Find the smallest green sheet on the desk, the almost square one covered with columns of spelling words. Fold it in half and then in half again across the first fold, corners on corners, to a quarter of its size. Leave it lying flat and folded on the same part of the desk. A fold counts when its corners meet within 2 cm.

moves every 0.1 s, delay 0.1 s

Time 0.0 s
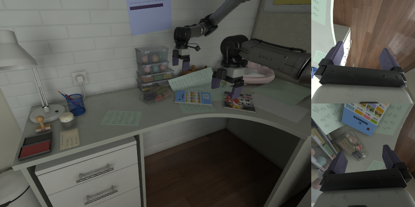C530 R535573489500600500542500409094e587522553 L569572402500600500542500409094e622530340

hold
B500500503
B500500512
B500499525
B500498538
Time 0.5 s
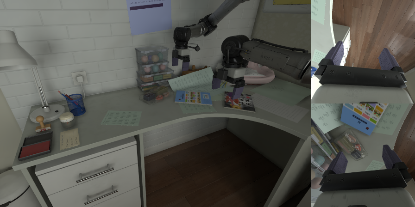C530 R534573487500600500544500410094e586522552 L569572400500600500544500410094e623530340

B500498549
B500498559
B500498568
B499497574
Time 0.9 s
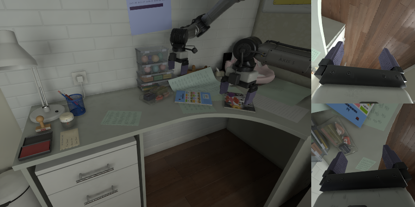C530 R528573469500600500557500418094e571522542 L576572389500600500557500418094e637530337

B499497578
B499497580
B499497580
B499497578
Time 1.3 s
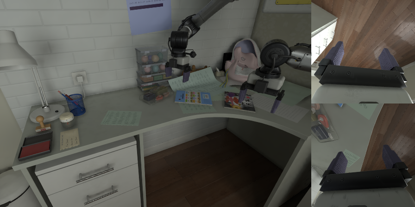C530 R525573441500600500574500433094e550523522 L589572373500600500574500433094e660530337

B499497574
B499498568
B499498560
B499498551
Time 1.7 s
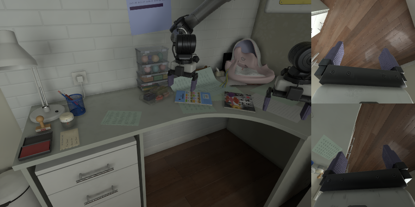C530 R528573415500600500586500450094e535523499 L605572362500600500586500450094e682530341

B499499540
B499499527
B500500513
hold
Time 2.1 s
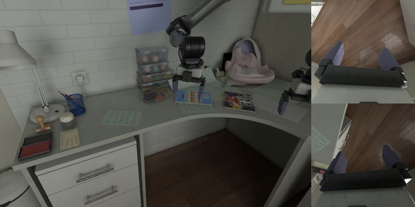C530 R531573402500600500591500459094e529522485 L613572358500600500591500459094e694530346

hold
hold
hold
R497499501500501500478
R484494507500508500500
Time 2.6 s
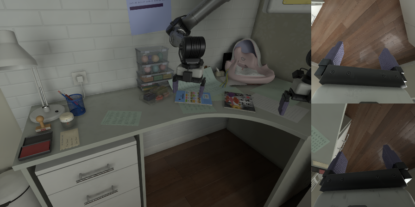C530 R531573402500600500591500459094e529522484 L613572358500600500591500459094e694530346

R468489513500515500500
R459487517500518500500
R459486517500518500500
R460487517500518500500
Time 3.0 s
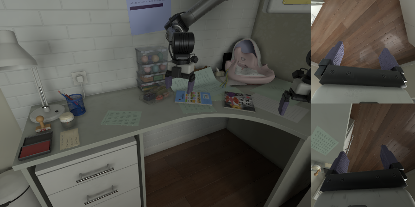C530 R520569407500600500583500444080e526518488 L613572358500600500591500459094e694530346

R459487517500519500500
R458487518500519500500
R459488518500519500500
R459489517500519500500
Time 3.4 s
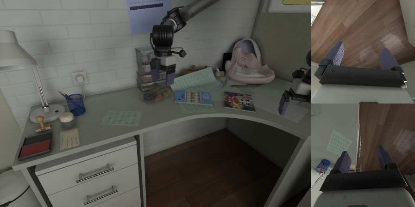C530 R503564414500600500565499424072e524511493 L613572358500600500591500459094e694530346

R459489517501518501500
R459489517501518501500
R458489517500519500500
R458490517500519500500
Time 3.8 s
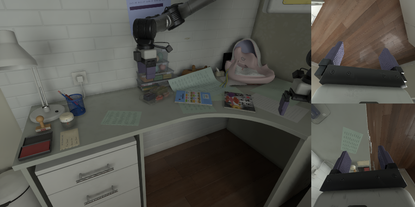C530 R486559422500600500542500409072e522507495 L613572358500600500591500459094e694530346

R458491518500518500500
R458492518500518501500
R458493518500519501500
R458495517500519501500
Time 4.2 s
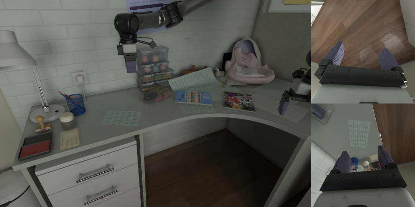C530 R469556429501600500516499401072e520505493 L613572358500600500591500459094e694530346

R461497516500517500500
R475499510501511500500
R491500504
hold
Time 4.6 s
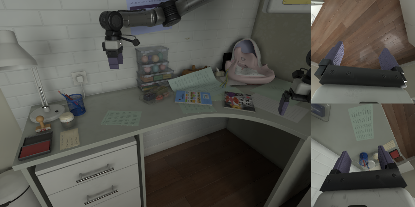C530 R454554436501600500493500400072e517503488 L613572358500600500591500459094e694530346

hold
hold
R499502500 L500502500
R500507500e501508500 L500507500e500507500
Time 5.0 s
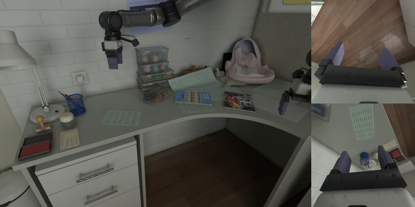C530 R454554436500600500493500400072e517503488 L613572358500600500591500459094e694530346

R500512500e501514500 L500513500e500513500
R501517500e500519501 L500517500e500519499
R500520500e500521500 L500520500e500521500
R500526500e501524499 L500525500e500523501
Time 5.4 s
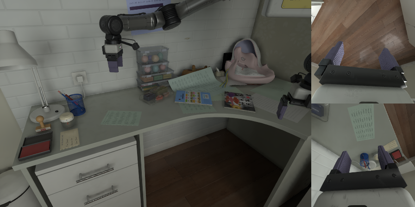C530 R454559436500600500493500400072e517508488 L613577358500600500591500459094e694534346

R500528500e501524499 L501527500e501523502
R500525500e501523500 L500525500e500522501
R500521500e500522500 L500522500e500521500
R500520499e500521500 L499521500e500521500
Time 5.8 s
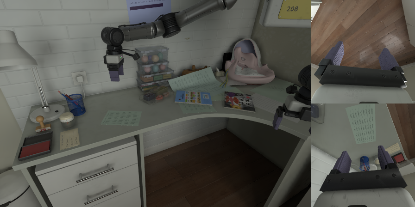C530 R454570436500600500493500400072e517518487 L614588358500600500591500459094e694544347

R500522499e500521500 L500521500e500521500
R500521500e500521501 L500520500e500521500
R500522500e500522501 L500521500e500522500
R500522500e500522501 L500522500e500522500
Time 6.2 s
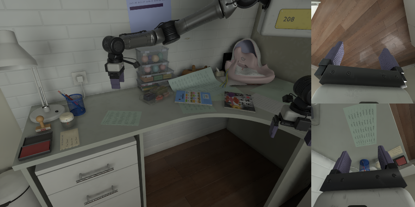C530 R454578436500600500493500400072e517526487 L613597358500600500591500459094e694553347

R500522500e500522501 L500522500e500522500
R500522500e500522501 L500522500e500522500
R500522500e500523500 L500522500e500522500
R500523500e501523500 L500523500e500522500
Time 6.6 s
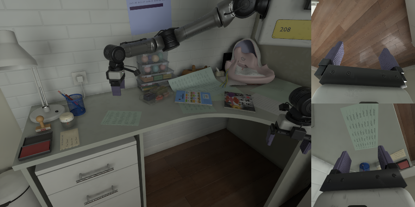C530 R454588436500600500493500400072e517536487 L613606358500600500591500459094e694562347

R500521500e500522501 L500521500e500521500
R500522500e500522501 L500522500e500522500
R500521500e500522501 L500521500e500522500
R500522500e500522500 L500522500e500522500
